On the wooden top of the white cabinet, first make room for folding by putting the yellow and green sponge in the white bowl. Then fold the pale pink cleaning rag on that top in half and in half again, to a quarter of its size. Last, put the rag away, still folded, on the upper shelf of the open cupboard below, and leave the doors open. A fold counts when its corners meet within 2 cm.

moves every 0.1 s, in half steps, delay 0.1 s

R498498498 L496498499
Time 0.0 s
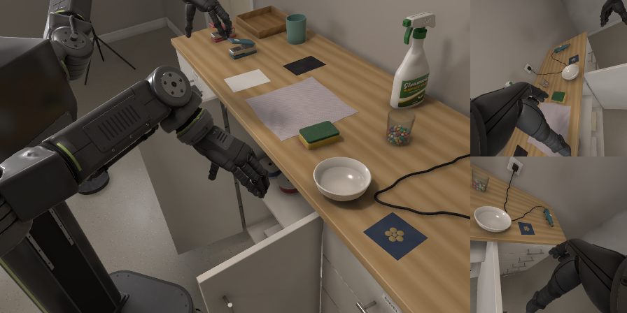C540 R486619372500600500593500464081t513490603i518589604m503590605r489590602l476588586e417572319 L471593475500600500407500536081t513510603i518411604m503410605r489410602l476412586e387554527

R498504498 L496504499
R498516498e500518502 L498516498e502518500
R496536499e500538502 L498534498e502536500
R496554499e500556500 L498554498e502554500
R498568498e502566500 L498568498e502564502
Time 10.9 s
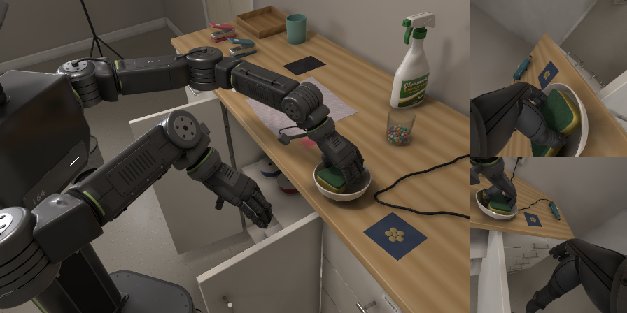C540 R486639372500600500593500464081t513490603i518589604m503590605r489590602l476588586e417592319 L541662411517598512441500580049t513497604i518435606m503435606r489439603l476440592e465615475

Lt500504500i500487499m500486499r501485500l500484498
Lt500503500i500489499m500490499r501486498l501489498
L496498501i500495499m500495500r500492499
Li500499500m500499500r500497499l501497499
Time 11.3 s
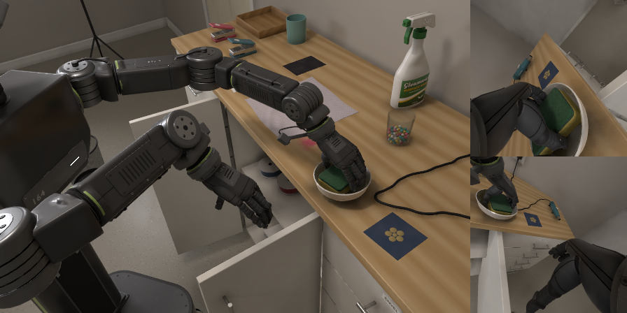C540 R486639372500600500593500464081t513490603i518589604m503590605r489590602l476588586e417592319 L541662411517598512441500580068t513501604i518420605m503421605r490421602l477422591e465615475

Ll500498499
Lt500499500r500501500
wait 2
L498478498
L496452499
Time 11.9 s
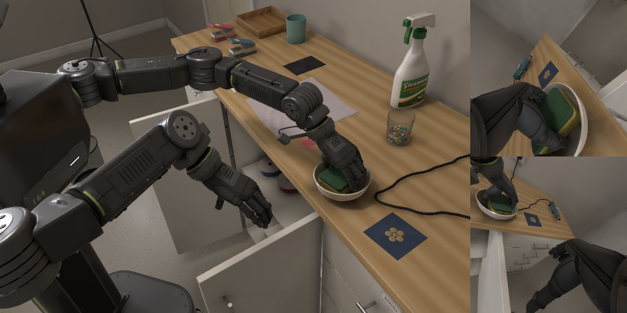C540 R486639372500600500593500464081t513490603i518589604m503590605r489590602l476588586e417592319 L541662412517598512441500580068t513501604i518420605m503420605r490420602l477422591e465615475

L493418507
L486400523
L473412557498504502500
L459438592497506507500e472474586
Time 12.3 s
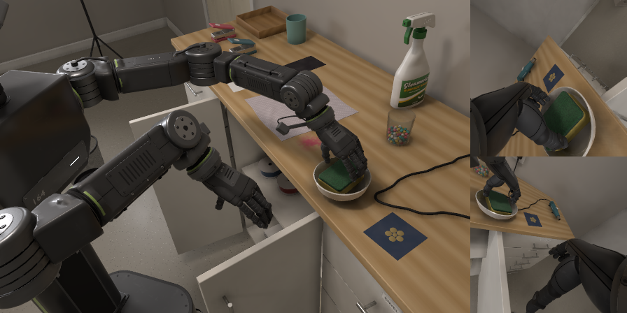C540 R486639372500600500593500464081t513490603i518589604m503590605r489590602l476588586e417592319 L540651413517598512441500580068t513501604i518420605m503420605r490420602l477422591e464611479

L448468621495510509500
L442488636495510509500
L439498641495510509500
L439504641495510509500
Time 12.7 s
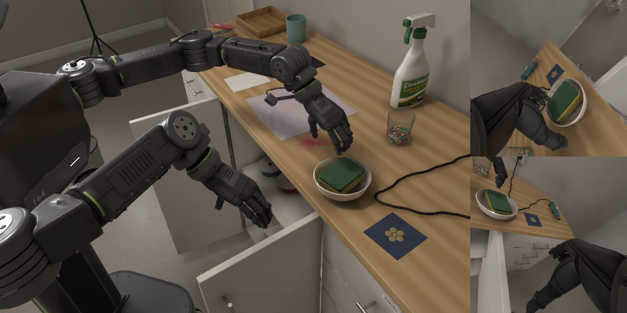C540 R486639372500600500593500464081t513490603i518589604m503590605r489590602l476588586e417592319 L534646428515598510444500583068t513501604i518420605m503420605r490420602l477422591e460609491

L439508641495510509500
L439510641495512509500
L439514641495512509500
L439516641495510509500
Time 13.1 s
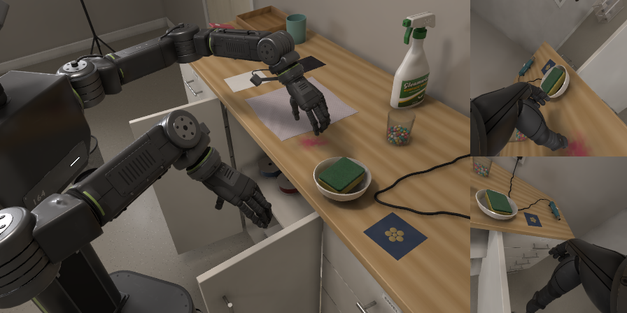C540 R486639372500600500593500464081t513490603i518589604m503590605r489590602l476588586e417592319 L526647448512599507448500586068t513501604i518420605m503420605r490420602l477422591e449610508

L440520642495510509500
L439522641495510509500
L439524641495510509500
L439526641495510509500
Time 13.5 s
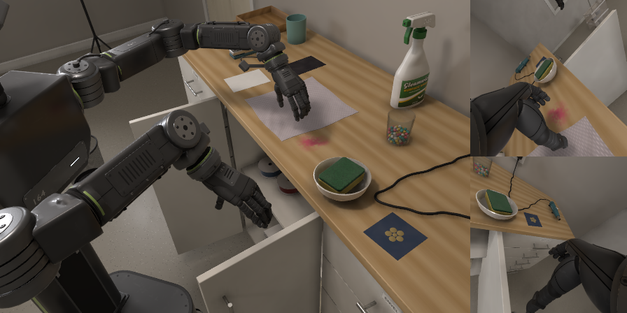C540 R486639372500600500593500464081t513490603i518589604m503590605r489590602l476588586e417592319 L516650472507600503454501589068t513501604i518420605m503420605r490420602l477422591e434610521

L441526640495510509500
L443528638495510509500
L449530625495510507500
L455538605497508507500
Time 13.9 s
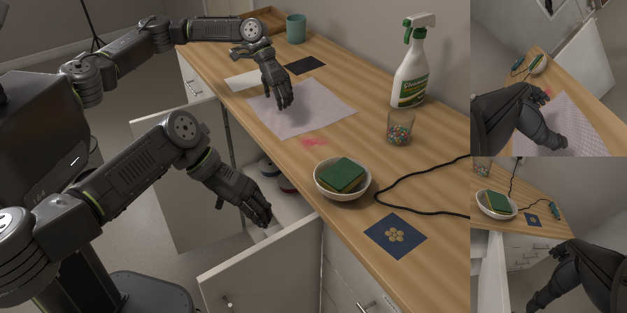C540 R486639372500600500593500464081t513490603i518589604m503590605r489590602l476588586e417592319 L507655493503600500458501591068t513501604i518420605m503420605r490420602l477422591e425608526

L466548573
L477558545
L487558520500502502500
L493550507
